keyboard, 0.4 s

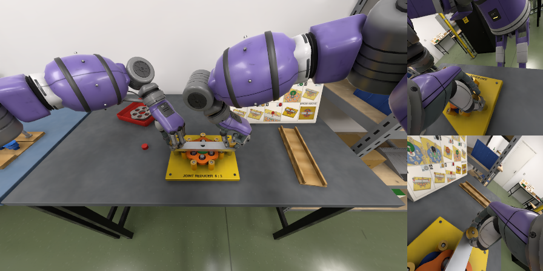R 96 338 303, 0 100 0, 100 0 4, 16, tips 12 31 124, 24 63 126, 6 60 125, -10 43 57. L -103 338 301, 0 100 -1, -78 1 62, 16, tips 18 -30 125, 24 -61 125, 6 -62 126, -10 -41 64. Base. Head 0 45. Camera 418, 0 71 71, 100 0 0

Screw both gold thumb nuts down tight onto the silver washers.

R> e5 x13 thumb 0 -1 1 index 0 1 0 middle 0 1 1 ring 0 -2 4 L> r1 e5 x14
